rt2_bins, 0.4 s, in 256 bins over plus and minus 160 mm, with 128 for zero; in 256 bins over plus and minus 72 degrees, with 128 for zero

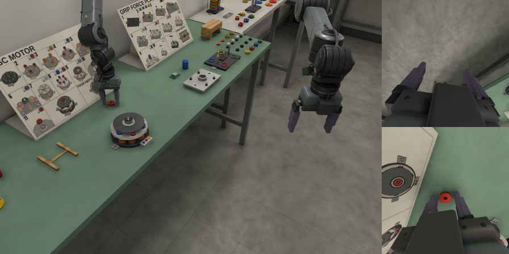R 198 -494 21, 0 0 -100, -6 100 0, 44. L 570 169 218, 0 0 -100, 0 -100 0, 94. Base. Camera 1244 -185 788, -76 2 -65, 0 100 3

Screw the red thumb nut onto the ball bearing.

0 127 128 126 128 128 128 136 128 128 128 128 128 128 0 128 128 128
